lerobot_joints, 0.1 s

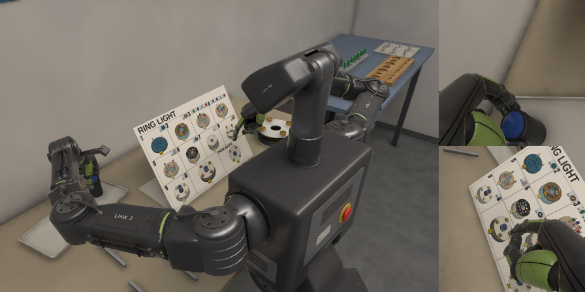R joints 88 81 -64 136 100 -72 12, 334 -226 1039, -3 -2 -100, 70 71 -4, 0, tips 33 78 94, 28 110 122, 5 40 64, -10 38 59, -22 38 55. L joints 81 30 -79 53 91 -55 -19, 677 196 905, 0 0 -100, -80 60 0, 35, tips 15 -20 124, 24 -71 126, 7 -70 125, -10 -40 61, -21 -40 56. Torso joints 384. Base. Camera -255 497 1614, 60 -58 -55, -70 -71 -2
{"right_j1.pos": 88.4, "right_j2.pos": 81.0, "right_j3.pos": -64.5, "right_j4.pos": 135.9, "right_j5.pos": 100.3, "right_j6.pos": -72.3, "right_j7.pos": 12.3, "right_grip.pos": 0, "right_thumb_x.pos": 33.1, "right_thumb_y.pos": 78.1, "right_thumb_z.pos": 94.2, "right_index_x.pos": 28.3, "right_index_y.pos": 109.5, "right_index_z.pos": 121.6, "right_middle_x.pos": 5.4, "right_middle_y.pos": 40.5, "right_middle_z.pos": 64.2, "right_ring_x.pos": -9.8, "right_ring_y.pos": 37.6, "right_ring_z.pos": 58.5, "right_little_x.pos": -22.1, "right_little_y.pos": 37.6, "right_little_z.pos": 54.7, "left_j1.pos": 81.2, "left_j2.pos": 30.2, "left_j3.pos": -79.0, "left_j4.pos": 52.7, "left_j5.pos": 91.1, "left_j6.pos": -55.0, "left_j7.pos": -18.6, "left_grip.pos": 37, "left_thumb_x.pos": 15.2, "left_thumb_y.pos": -20.4, "left_thumb_z.pos": 124.2, "left_index_x.pos": 23.6, "left_index_y.pos": -71.0, "left_index_z.pos": 125.6, "left_middle_x.pos": 6.5, "left_middle_y.pos": -70.4, "left_middle_z.pos": 125.2, "left_ring_x.pos": -9.9, "left_ring_y.pos": -40.1, "left_ring_z.pos": 61.1, "left_little_x.pos": -20.6, "left_little_y.pos": -39.7, "left_little_z.pos": 55.6, "t1.pos": 384.3, "forward.pos": 0.0, "left.pos": 0.0, "turn_left.pos": 0.0}

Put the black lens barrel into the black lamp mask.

{"right_j1.pos": 88.4, "right_j2.pos": 81.0, "right_j3.pos": -64.5, "right_j4.pos": 135.9, "right_j5.pos": 100.3, "right_j6.pos": -72.3, "right_j7.pos": 12.3, "right_grip.pos": 0, "right_thumb_x.pos": 32.7, "right_thumb_y.pos": 77.8, "right_thumb_z.pos": 94.9, "right_index_x.pos": 28.3, "right_index_y.pos": 109.7, "right_index_z.pos": 121.6, "right_middle_x.pos": 5.4, "right_middle_y.pos": 40.5, "right_middle_z.pos": 64.2, "right_ring_x.pos": -9.8, "right_ring_y.pos": 38.0, "right_ring_z.pos": 59.2, "right_little_x.pos": -21.9, "right_little_y.pos": 37.7, "right_little_z.pos": 54.6, "left_j1.pos": 81.2, "left_j2.pos": 30.2, "left_j3.pos": -79.0, "left_j4.pos": 52.7, "left_j5.pos": 91.1, "left_j6.pos": -55.0, "left_j7.pos": -18.6, "left_grip.pos": 21, "left_thumb_x.pos": 16.2, "left_thumb_y.pos": -34.4, "left_thumb_z.pos": 121.2, "left_index_x.pos": 22.6, "left_index_y.pos": -63.2, "left_index_z.pos": 124.4, "left_middle_x.pos": 6.4, "left_middle_y.pos": -63.6, "left_middle_z.pos": 123.2, "left_ring_x.pos": -9.9, "left_ring_y.pos": -40.6, "left_ring_z.pos": 58.4, "left_little_x.pos": -20.6, "left_little_y.pos": -39.6, "left_little_z.pos": 53.6, "t1.pos": 384.3, "forward.pos": 0.0, "left.pos": 0.0, "turn_left.pos": 0.0}
